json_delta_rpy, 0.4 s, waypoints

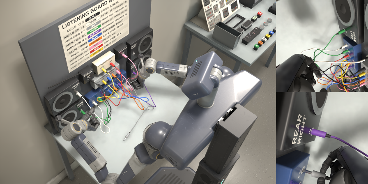R 601 -118 99, 47 71 -52, -3 -57 -82, 1, tips 17 35 107, 19 57 109, 7 45 62, -10 43 56, -22 42 50. L 480 227 287, 29 -96 -5, -4 -6 100, 13, tips 17 -27 106, 17 -67 108, 6 -44 74, -10 -40 66, -22 -39 60. Base. Camera -272 718 1571, 42 -45 -79, -71 -70 2

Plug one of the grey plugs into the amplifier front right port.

{"right": {"position": {"x": 8.8, "y": 0.8, "z": -0.8}, "rotation": {"roll": 0.0, "pitch": -0.1, "yaw": -0.1}, "grip": 0.00, "thumb": {"thumb_x": 0.8, "thumb_y": 9.1, "thumb_z": -4.3}, "index": {"index_x": 1.4, "index_y": -9.2, "index_z": -5.4}, "middle": {"middle_x": 0.0, "middle_y": -0.7, "middle_z": 0.6}, "ring": {"ring_x": -0.1, "ring_y": 0.1, "ring_z": -0.1}, "little": {"little_x": 0.4, "little_y": 0.1, "little_z": -0.2}}, "left": {"position": {"x": -0.1, "y": -0.3, "z": 0.1}, "rotation": {"roll": 0.1, "pitch": 0.4, "yaw": 0.0}, "grip": 0.14, "thumb": {"thumb_x": 0.9, "thumb_y": 0.3, "thumb_z": 0.1}, "index": {"index_x": 0.0, "index_y": -0.2, "index_z": -0.1}, "middle": {"middle_x": 0.0, "middle_y": 0.0, "middle_z": -0.6}, "ring": {"ring_x": 0.0, "ring_y": -0.2, "ring_z": 0.0}, "little": {"little_x": 0.2, "little_y": 0.1, "little_z": 0.0}}, "base": {"forward": 0.1, "left": 0.1, "turn_left": 0.0}}
